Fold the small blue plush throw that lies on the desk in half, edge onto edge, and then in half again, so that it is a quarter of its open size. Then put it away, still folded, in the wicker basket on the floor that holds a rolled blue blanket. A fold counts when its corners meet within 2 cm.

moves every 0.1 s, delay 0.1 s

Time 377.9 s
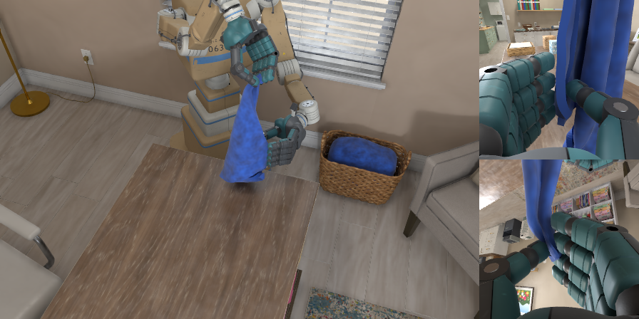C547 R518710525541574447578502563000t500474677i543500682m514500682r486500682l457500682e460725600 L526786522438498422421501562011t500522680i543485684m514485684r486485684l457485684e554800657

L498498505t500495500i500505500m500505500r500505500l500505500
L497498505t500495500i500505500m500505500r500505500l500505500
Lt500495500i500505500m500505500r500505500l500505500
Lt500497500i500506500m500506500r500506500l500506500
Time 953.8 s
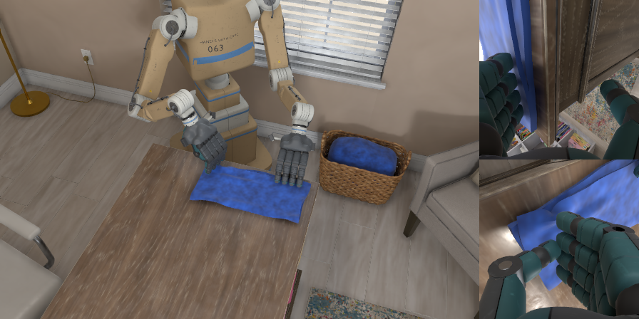C547 R477825545541586470570450449000t500488678i543507683m514507683r486507683l457507683e401814612 L552848544482570431518572567119t500574680i543429684m514429684r486429684l457429684e549820670

L500504502
hold
Rt500508497i500496499m500498499r500498499l500496499 L503502502
Rt500517492i500492497m500494497r500494497l500492497 L506502503
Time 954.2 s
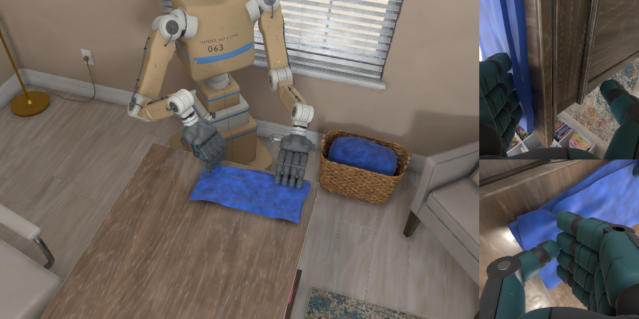C547 R477825545541586470570450449000t500488678i543507683m514507683r486507683l457507683e401814612 L552849544482569430518572567120t500574680i543428683m514428683r486428683l457428683e549820670

Rt500521489i500490496m500491496r500491496l500490496 L508501504
Rt500515493i500493497m500495497r500495497l500493497 L508501505501499500500i500502500m500502500r500502500l500502500
Rt500508496i500496498m500498498r500498498l500496498 L508501506
Rt500503499i500498499m500500499r500500499l500498499 L508501505
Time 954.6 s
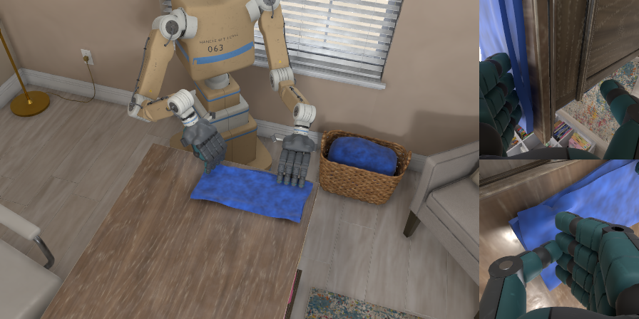C547 R477825545541586470570450449000t500491677i543506682m514506682r486506682l457506682e401814612 L555849545482569430518573566120t500574680i543428683m514428683r486428683l457428683e550821671

Rt500497502i500500501m500503501r500503501l500500501 L508501505501499500500i500503501m500503501r500503501l500503501
Rt500496502i500500501m500503501r500503501l500500501 L508501505
Li500503501m500503501r500503501l500503501
Ri500499500l500499500
